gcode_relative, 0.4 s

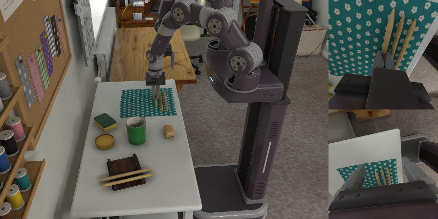R 341 -258 111, -1 0 -100, -100 1 1, 94. L 387 -98 31, 0 -1 -100, -100 1 0, 10. Base. Camera 435 1219 833, -6 -83 -56, -100 7 -1

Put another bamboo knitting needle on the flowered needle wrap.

T2 G91 G1 X-0.4 Y1.3 Z-0.7 A0.0 B0.0 C0.0 S0.4
